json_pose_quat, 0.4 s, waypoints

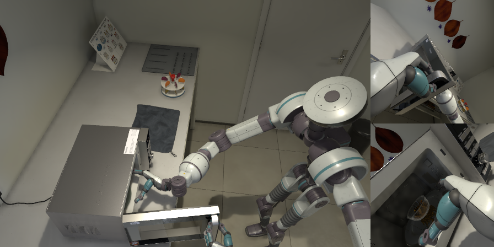R 963 -52 116, 95 25 -21, 26 -97 0, 119, tips 22 -27 144, 30 143 145, 6 143 147. L 607 264 223, -6 -100 -8, -100 6 1, 1, tips 21 -45 151, 33 -70 153, 7 -63 150. Base. Camera 858 754 1439, -15 -66 -73, -98 20 2
{"right": {"position": [0.963, -0.052, 0.116], "rotation": [0.082, -0.771, -0.100, -0.623], "gripper": 0.119, "thumb": [0.022, -0.027, 0.144], "index": [0.030, 0.143, 0.145], "middle": [0.006, 0.143, 0.147]}, "left": {"position": [0.607, 0.264, 0.223], "rotation": [0.493, 0.507, -0.533, 0.464], "gripper": 0.001, "thumb": [0.021, -0.045, 0.151], "index": [0.033, -0.070, 0.153], "middle": [0.007, -0.063, 0.150]}, "base": [0.000, 0.000, 0.000]}

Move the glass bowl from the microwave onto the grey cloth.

{"right": {"position": [1.011, -0.067, 0.114], "rotation": [0.081, -0.771, -0.101, -0.624], "middle": [0.005, 0.143, 0.146]}, "left": {"position": [0.606, 0.265, 0.222], "rotation": [0.490, 0.508, -0.532, 0.467], "gripper": 0.000, "thumb": [0.021, -0.062, 0.146], "index": [0.031, -0.059, 0.150], "middle": [0.007, -0.055, 0.146]}}
